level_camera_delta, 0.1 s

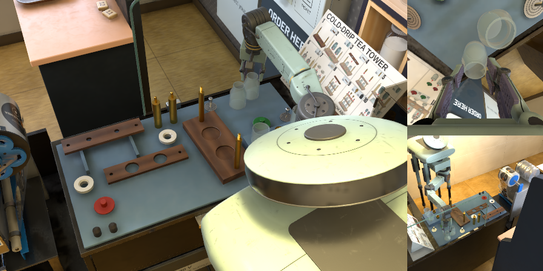R 169 1004 1192, 5 98 17, -96 0 28, 44. Base. Camera 1111, 0 74 67, 100 0 0

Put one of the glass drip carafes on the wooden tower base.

R500500500500500500486 B500500500
